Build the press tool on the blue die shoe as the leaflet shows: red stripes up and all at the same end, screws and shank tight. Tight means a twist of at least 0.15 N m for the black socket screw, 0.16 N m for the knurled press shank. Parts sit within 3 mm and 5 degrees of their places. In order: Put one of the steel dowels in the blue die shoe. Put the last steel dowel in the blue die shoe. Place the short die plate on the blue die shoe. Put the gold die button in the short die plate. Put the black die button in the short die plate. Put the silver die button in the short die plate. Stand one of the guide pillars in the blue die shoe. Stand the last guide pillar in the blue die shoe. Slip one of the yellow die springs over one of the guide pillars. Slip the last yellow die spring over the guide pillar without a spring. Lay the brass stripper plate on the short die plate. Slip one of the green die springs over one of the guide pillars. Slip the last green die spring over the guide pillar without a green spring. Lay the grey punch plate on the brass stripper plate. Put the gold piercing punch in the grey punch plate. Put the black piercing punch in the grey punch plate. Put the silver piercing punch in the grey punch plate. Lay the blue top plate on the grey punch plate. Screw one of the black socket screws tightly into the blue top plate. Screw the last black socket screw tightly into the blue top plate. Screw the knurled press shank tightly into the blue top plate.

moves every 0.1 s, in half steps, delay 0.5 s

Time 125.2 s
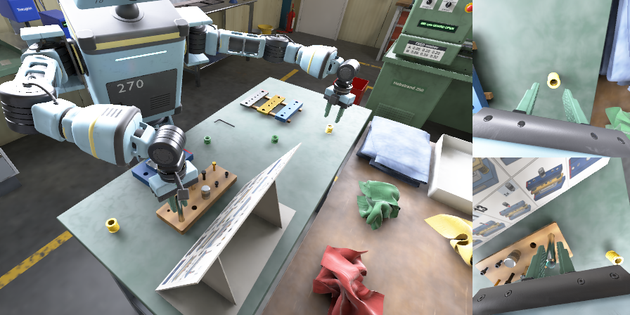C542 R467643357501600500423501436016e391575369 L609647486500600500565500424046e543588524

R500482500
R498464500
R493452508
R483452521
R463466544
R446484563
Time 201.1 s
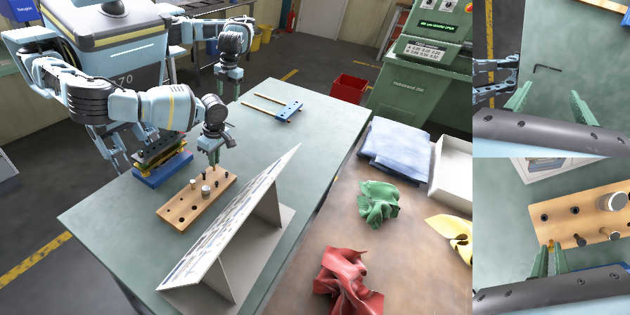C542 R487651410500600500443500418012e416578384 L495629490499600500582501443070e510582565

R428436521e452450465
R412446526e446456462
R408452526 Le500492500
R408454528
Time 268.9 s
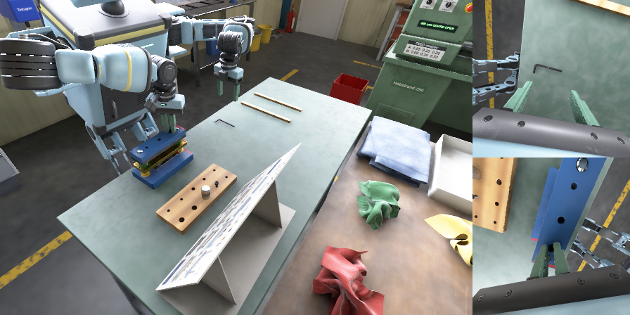C542 R448631428500600499401500514012e398553374 L495629490500600500582501443070e510582565

R500500500500468500514
R500500500500434500508
R500500500500422500500
R500500500500422500500
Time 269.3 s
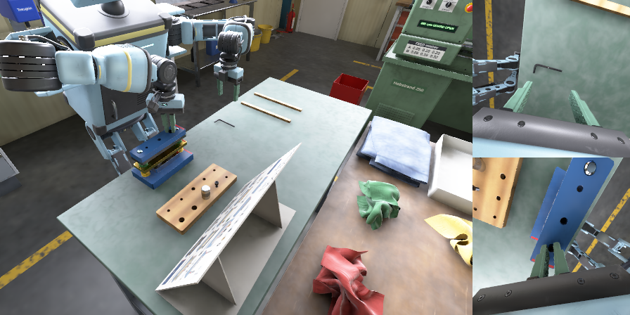C542 R448631428500600499400500496011e398554374 L495629490500600500582500443070e510582565

R500502500500422500500
R500502500500426500500e500508498
R500500500500454500500
R500500500500484500500
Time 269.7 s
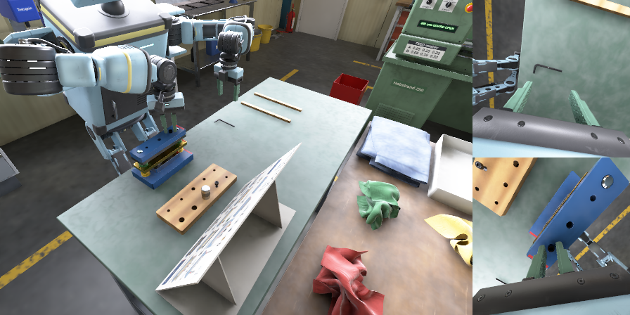C542 R448631428501600499409500458019e398556373 L495629490500600500582500443070e510582565

hold
hold
R500500500500500500481
hold
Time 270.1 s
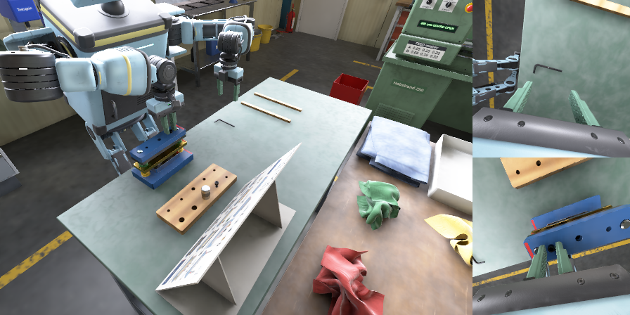C542 R448631429501600500438500421019e397558372 L495629490500600500582500443070e510582565

hold
hold
hold
hold
R500500500500548500500
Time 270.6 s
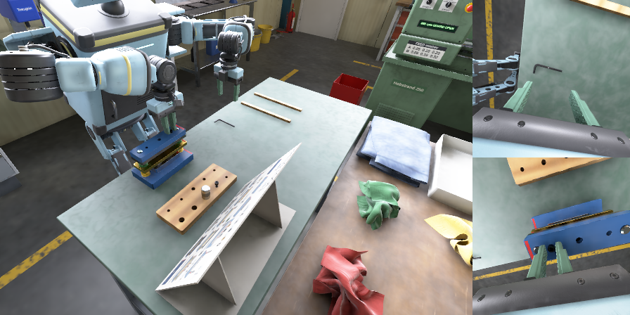C542 R448631429501600500441500419012e397558372 L495629490500600500582500443070e510582565

R500500500500596500500
R500500500500614500500e501480508
R500500500500616500500
R500500500500614500500
R500500500500606500500
R500500500500568500500
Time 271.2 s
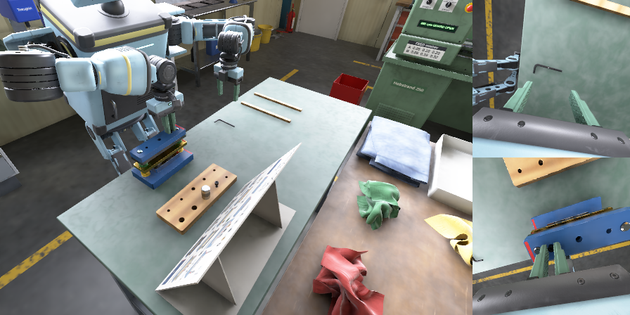C542 R448631429501600500430500428012e397558372 L495629490500600500582500443070e510582565

R500500500500526500500
hold
hold
R500500500500500500516
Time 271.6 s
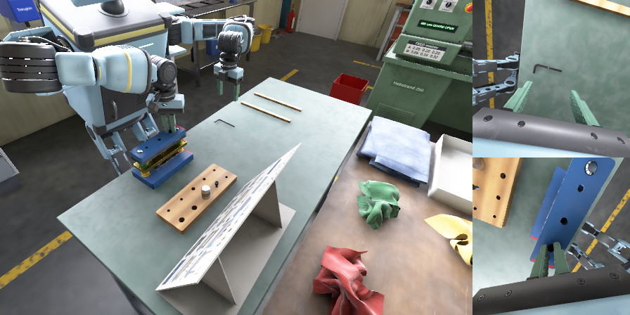C542 R448631428501600499400501505012e398554374 L495629490500600500582500443070e510582565

hold
hold
hold
R500496500
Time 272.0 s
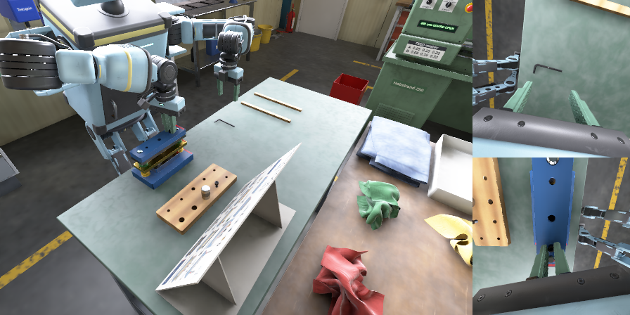C542 R448631428500600499406501535012e398553374 L495629490500600500582500443070e510582565

R504478496500498500500
R509462493500490500500
R513470487500466500500e492488499
R517488485500440500500
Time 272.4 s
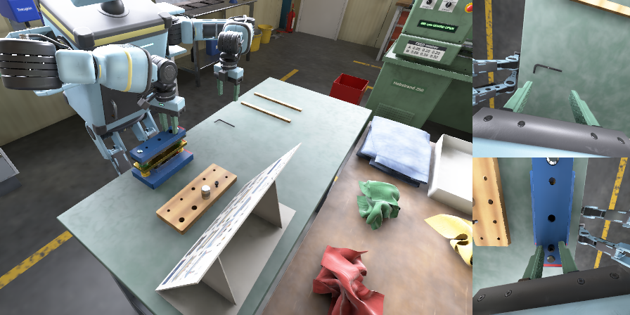C542 R448631428500600499406501535028e398553374 L495629490500600500582500443070e510582565

R523502481500428500500
R528506478500424500500
R528510476500422500500
R526510478500424500500
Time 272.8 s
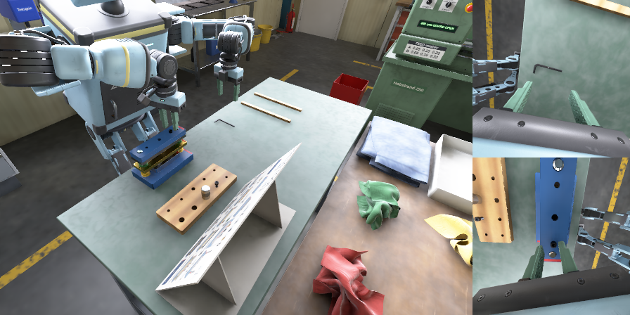C542 R449626427500600499403501524028e396551374 L495629490500600500582500443070e510582565

R526510478500424500500
R528510476500424500500e506518498
R526512476500424500500e506512500
R526510478500422500500e508518501
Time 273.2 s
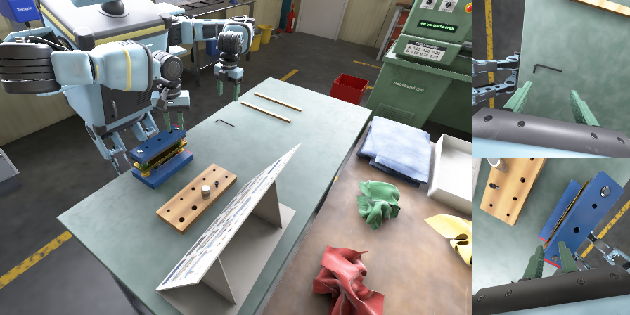C542 R455627422501600499405500468028e397556373 L495629490500600500582500443070e510582565

R528510478500422500500e506520498
R528510476500424498500
R528510478500424500500
R528508478500424500500
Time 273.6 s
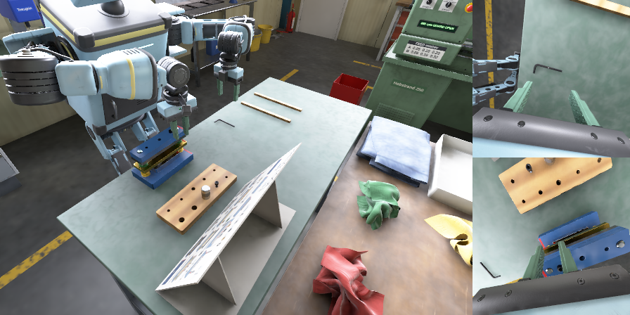C542 R460629418500600500432500427028e398560372 L495629490500600500582500443070e510582565

R528510478500422500500
R526510476500422498500
R526512478500424498500
R526512478500424500500
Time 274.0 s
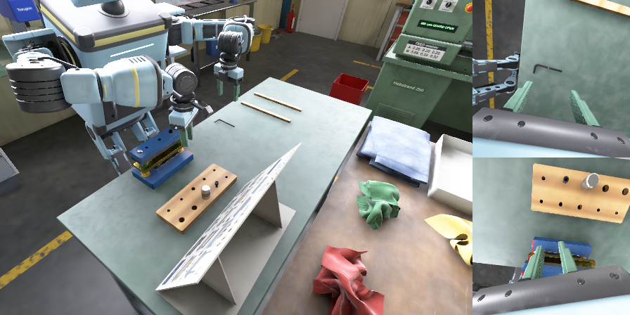C542 R465631413500600501483501401028e400564372 L495629490500600500582501443070e510582565

R528510476498424500500e513508509
R528510476498424500500e511506509
R528510476500424500500
R526510478500424500500
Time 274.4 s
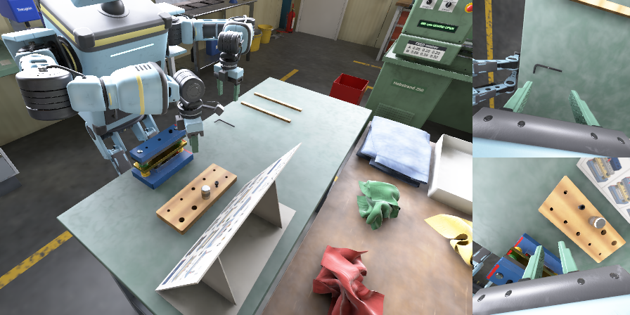C542 R471633408500600501540501408028e402568373 L495629490500600500582500443070e510582565

R526510478500422500500
R528510478500422500500
R528512478500424500500
R526512478500424498500
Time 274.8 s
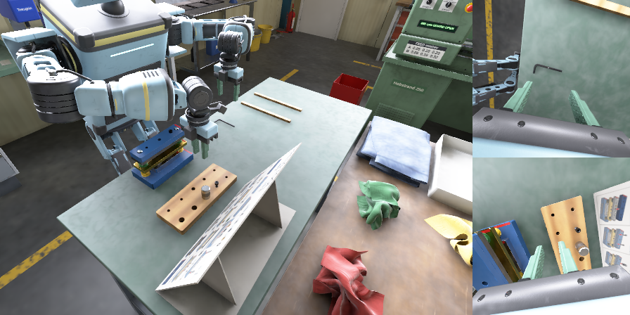C542 R477635403500600500583501445028e405571374 L495629490500600500582500443070e510582565

R523514479500424498500
R521516479498426500500
R519526483498440500500
R517532485500458500500
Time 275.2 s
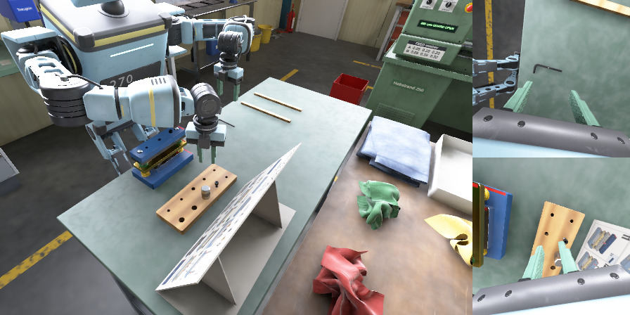C542 R482637398499600500600501500028e408574377 L495629490500600500582500443070e510582565

R511538491500478500500
R504534496
R502520498
hold
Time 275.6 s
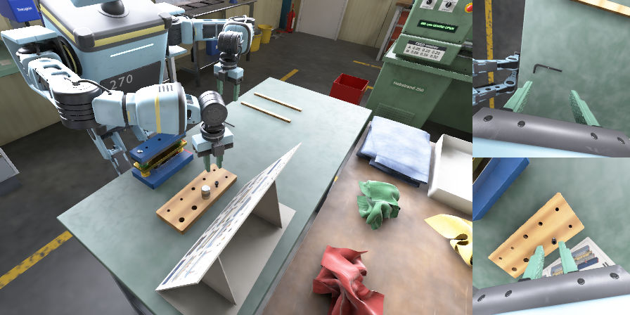C542 R487641393499600500585501552028e412578380 L495629490500600500582500443070e510582565

hold
hold
R500516500
R500530498
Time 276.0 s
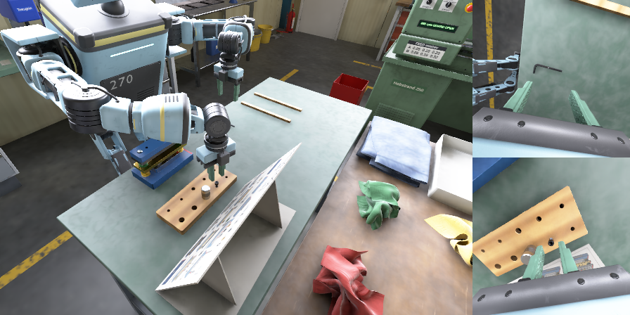C542 R489648391499600500577501564028e414582382 L495629490500600500582500443070e510582565

R500532498
R502524500
R500516500
hold
hold
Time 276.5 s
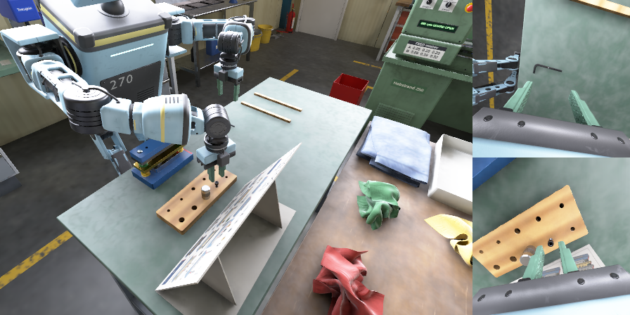C542 R489650391500600500577501563028e414583382 L495629490500600500582500443070e510582565

hold
R500500500500500500472
hold
hold
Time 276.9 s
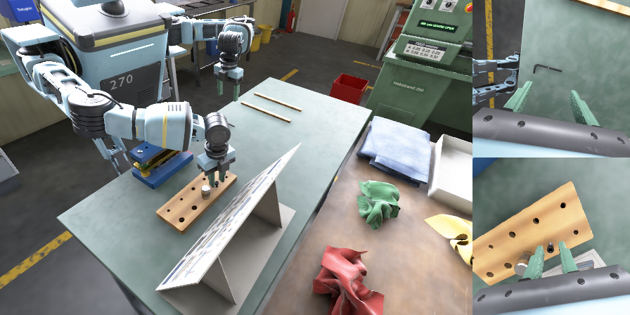C542 R490655391499600500577501564028e415587383 L495629490500600500582500443070e510582565

hold
hold
hold
hold
hold
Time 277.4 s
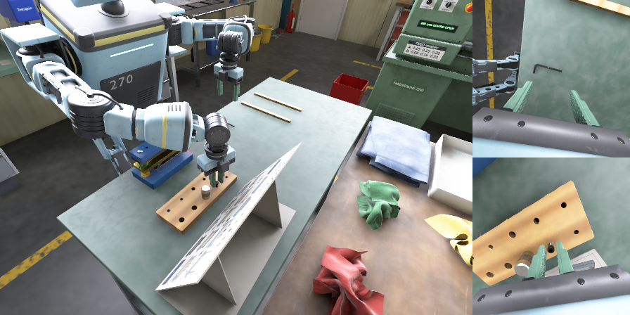C542 R489655391500600500577501564013e415587383 L495629490500600500582500443070e510582565

R500480500
R498460500
R492440501500498498500
R478432507500492500500e479454479
R449430515500468500500
R420440523500444502500
R404448524500436502500
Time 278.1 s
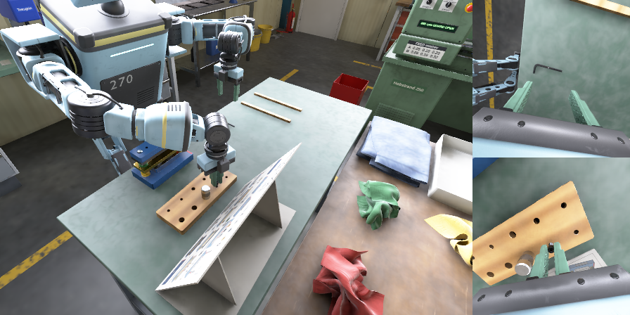C542 R489654391500600500577501564012e414586383 L495629490500600500582501443070e510582565

R398450525502434502500
R396452527502434502500
R396454527502434502500
R398454527500434502500
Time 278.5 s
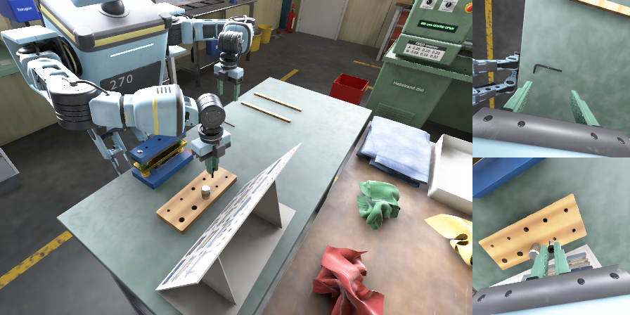C542 R482638393501600499566500575012e405575374 L495629490500600500582500443070e510582565

R400456529500436502500e433476478
R404460528500436502500e435476482
R412472524500440502500
R439498516502460502500
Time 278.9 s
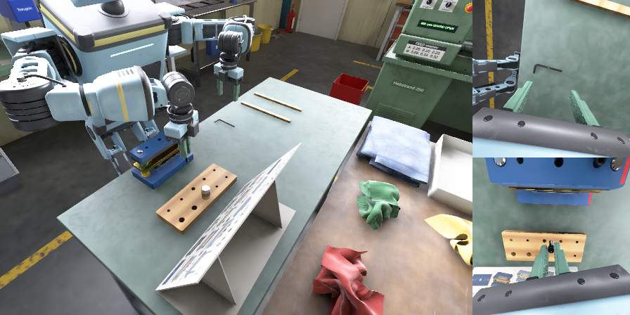C542 R463629398501600499528500596012e392571366 L495629490500600500582501443070e510582565

R467522510502482502500
R488530505500492502500
R496524502
R500512500500500500500
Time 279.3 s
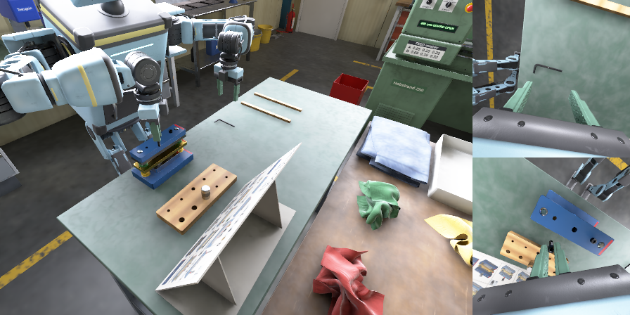C542 R441619404501600499480501598012e377566361 L495629490500600500582500443070e510582565

hold
hold
hold
R500502498
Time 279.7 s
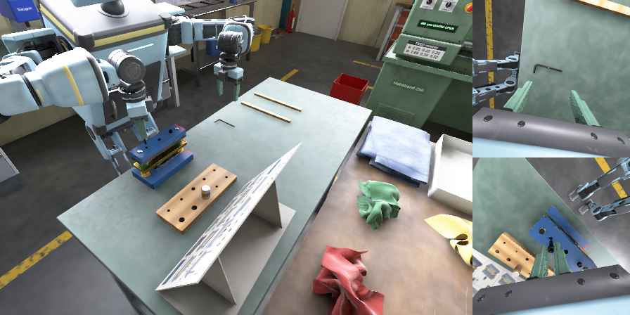C542 R432622406500600499461501592012e372568359 L495629490500600500582501443070e510582565

R498502498502500500500
R498504498
R500506498
R500510500
R500510500
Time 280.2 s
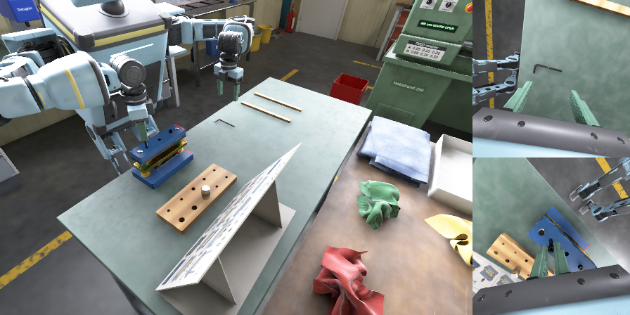C542 R432623406500600499461501592012e372569359 L495629490500600500582500443070e510582565

R500510500
R500510500
R500510502
R500510500
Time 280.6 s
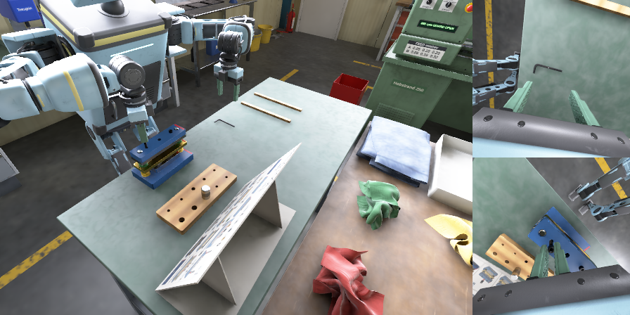C542 R432624406500600500461500592012e371569359 L495629490500600500582500443070e510582565

R500510500
R500510500
R500510500
R500510500
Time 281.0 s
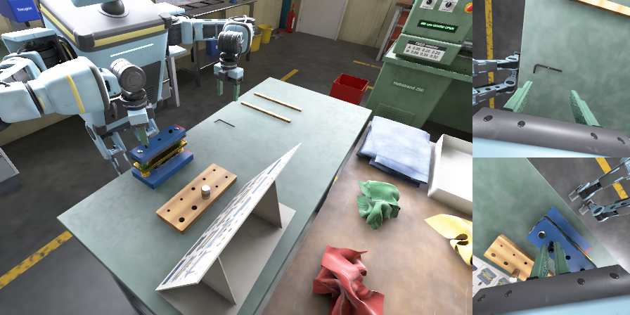C542 R432627406500600500461500592012e371571359 L495629490500600500582500443070e510582565

R500510500
R500510500
R500506500
hold
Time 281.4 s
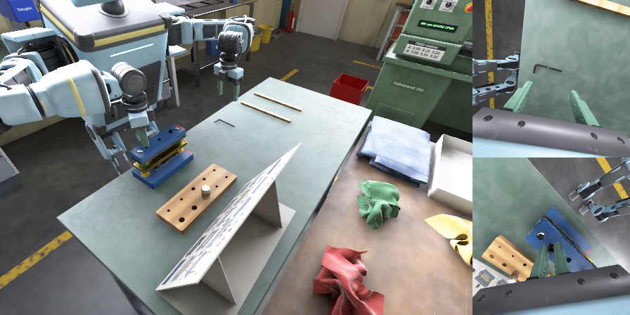C542 R432629406500600500461500592012e371572358 L495629490500600500582500443070e510582565

hold
R500504500500548500500e502492502
R500504500500596500500
R500504500500614500500
